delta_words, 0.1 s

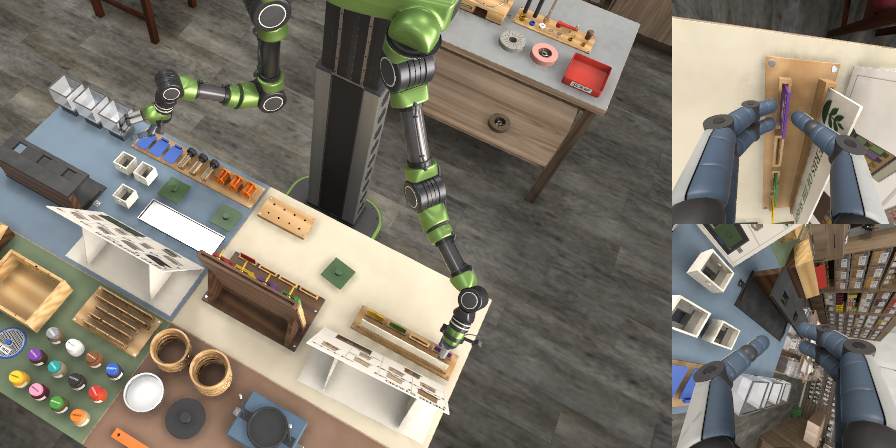R -550 1544 1173, -81 50 -32, -47 -87 -18, 32, tips 0 -25 145, 12 23 146, -12 24 147. L 476 1755 547, -5 99 -11, -47 -12 -88, 16, tips 0 17 145, 12 -16 147, -12 -16 147. Base. Camera 2602, 7 87 49, 100 -8 0

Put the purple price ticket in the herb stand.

R right 0 tipaway 0 open 1t500500500i500500500m500500500 L left 1 tipaway 0 close 5t500497501i500505500m500505500 B500500500
